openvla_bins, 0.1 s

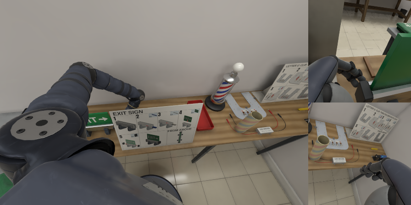R 546 166 296, 0 62 79, 56 -65 51, 96, tips 15 -12 123, 21 106 124, 4 106 125, -13 107 122, -28 104 102. L -230 128 725, -73 47 49, -12 -80 59, 41, tips 14 -18 125, 24 -74 126, 6 -74 126, -10 -42 57, -22 -42 52. Base. Head 34 52. Camera 724, 0 -62 -79

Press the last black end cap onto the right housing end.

128 128 128 128 128 128 255 128 128 128 128 128 128 128 128 128 128 128 128 128 128 128 128 128 128 128 128 128 141 128 128 128 128 128 128 128 128 128 128 128 128 128 129 130 128 128 128 128 128
